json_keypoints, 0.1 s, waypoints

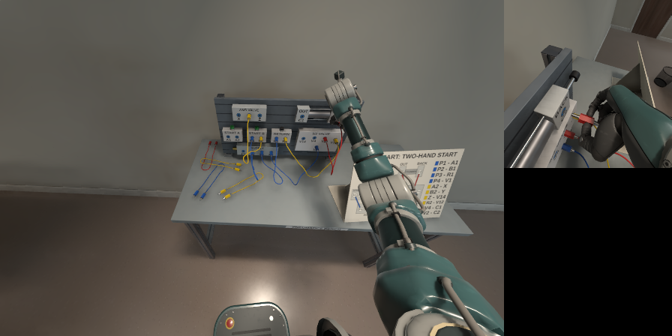R 707 -424 1041, 46 2 -89, -13 -99 -9, 3, tips 18 34 106, 19 59 108, 7 45 62, -10 43 56, -22 42 51. Base. Head -5 48. Camera 132 -12 1450, 67 -5 -74, -9 -100 0
{"arm": {"points": [651.6, -426.1, 1147.0, 708.9, -412.3, 1041.8, 705.7, -435.4, 1039.6], "thumb": [18.0, 33.5, 106.4], "index": [18.9, 58.7, 107.7], "middle": [6.7, 45.2, 62.4], "ring": [-10.3, 43.0, 55.5], "little": [-21.8, 41.6, 51.0]}, "base": [0.0, 0.0, 0.000], "head": [-0.086, 0.836]}

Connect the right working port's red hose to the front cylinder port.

{"arm": {"points": [667.6, -426.9, 1148.2, 721.2, -414.8, 1041.1, 718.3, -434.5, 1039.3], "thumb": [18.6, 37.7, 104.2], "index": [19.5, 54.5, 106.0], "middle": [6.8, 44.5, 62.5], "ring": [-10.6, 42.7, 55.8], "little": [-21.1, 40.7, 51.8]}, "base": [0.4, 0.0, 0.001], "head": [-0.088, 0.836]}
